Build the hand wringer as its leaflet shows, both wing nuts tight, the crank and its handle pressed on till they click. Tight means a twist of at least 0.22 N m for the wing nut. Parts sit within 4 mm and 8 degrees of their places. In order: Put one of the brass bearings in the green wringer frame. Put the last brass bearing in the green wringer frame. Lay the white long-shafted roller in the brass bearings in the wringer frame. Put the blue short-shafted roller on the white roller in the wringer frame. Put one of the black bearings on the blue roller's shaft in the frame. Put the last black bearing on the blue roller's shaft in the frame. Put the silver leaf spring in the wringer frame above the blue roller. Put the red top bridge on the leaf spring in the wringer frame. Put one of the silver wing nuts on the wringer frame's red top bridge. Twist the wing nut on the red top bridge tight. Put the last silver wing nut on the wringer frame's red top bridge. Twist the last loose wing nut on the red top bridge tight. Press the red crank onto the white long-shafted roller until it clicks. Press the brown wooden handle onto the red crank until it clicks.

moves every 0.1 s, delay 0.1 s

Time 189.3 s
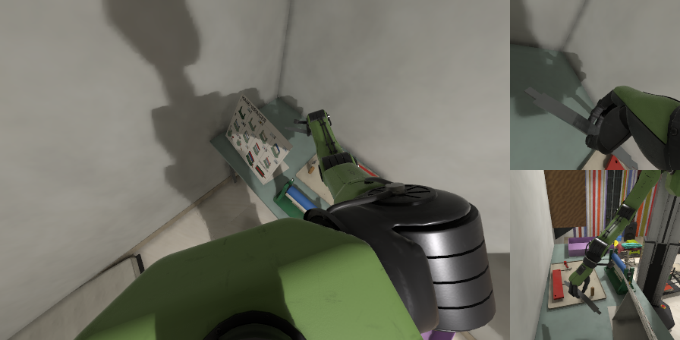C564 R576680401509600496533501594019t515529624i525562626m507563626r490543556e565609307

R501499498 B503500516
R502499497
Rt503522493m499488494
hold
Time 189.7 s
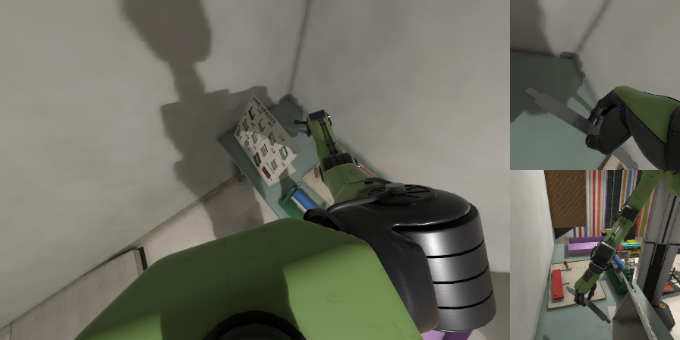C564 R576680400509600496533501594019t515529624i525562626m507563626r490543556e564610309

R499499501
hold
hold
hold
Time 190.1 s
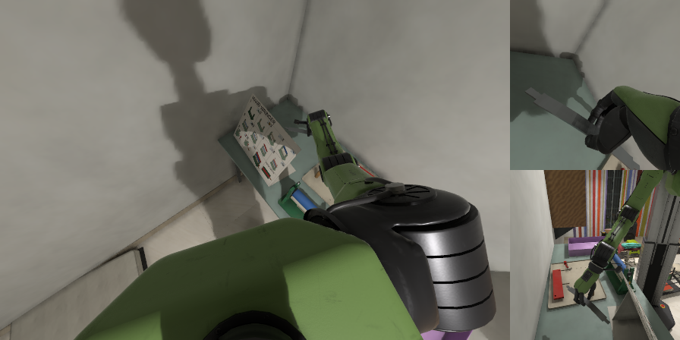C564 R576680401509600496533501594019t515529624i524562626m507562625r490543556e564610308

R503483497506499499500
R505467494511498497500
R505456490513498497500
R504450488512499498500
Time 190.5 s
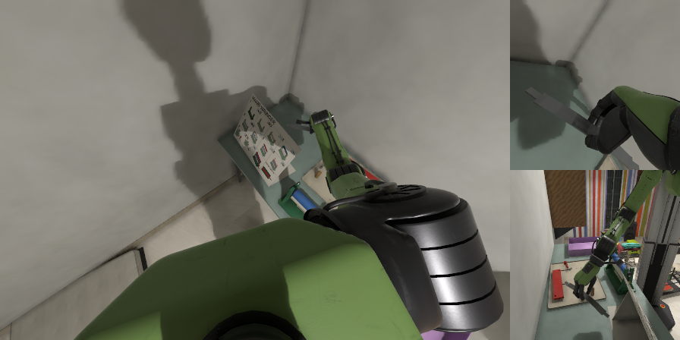C564 R578671399511599507532490594019t515529624i524562626m507562625r490543556e569613301

R503449484511499498500
R502452478510498497500
R500460468507497496500m499490495
R497469458503496495500
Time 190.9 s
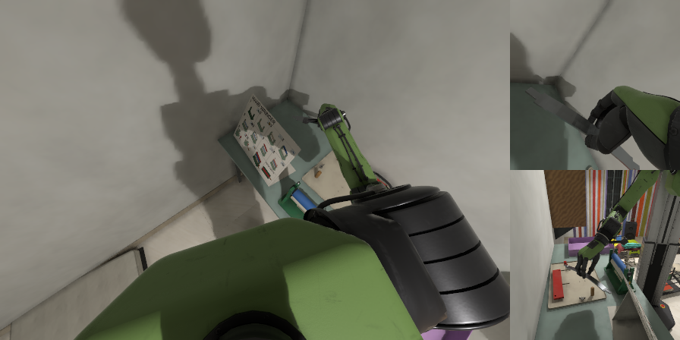C564 R579649391515596524528473592019t515529624i524562626m507562625r490543556e584613287

R496481451500496496500
R495491448497497496500
R494497447495497497500
R493500447494498497500
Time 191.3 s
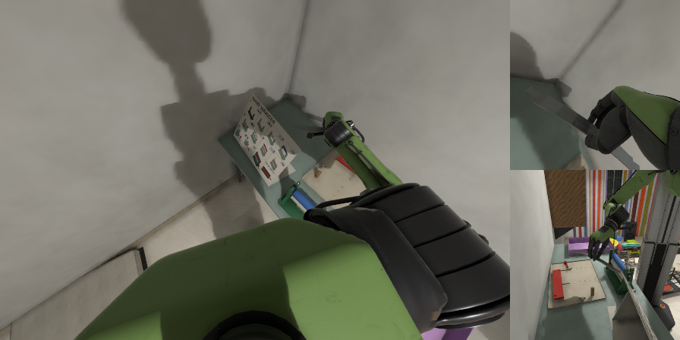C564 R578642370519595524521472594019t515529624i524562626m507562625r490543556e601606273

R493502447493498497500
R492502447492498498500
R492502447492499498500
R492502446491500499500
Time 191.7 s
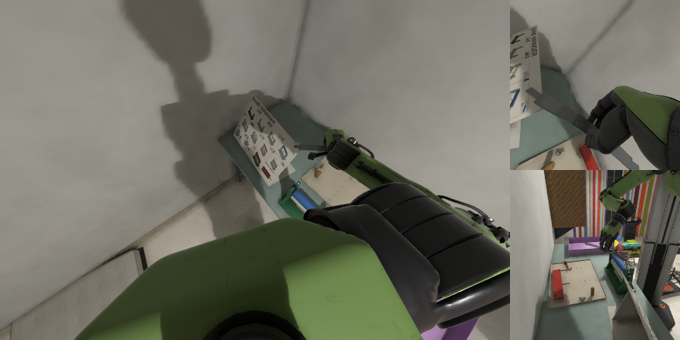C564 R575642347522596515517481597019t515529624i524562626m507562625r490543556e613594264

R492506447491503501500
R492510449491506504500
R494514454492510506500
R496517461493514507500
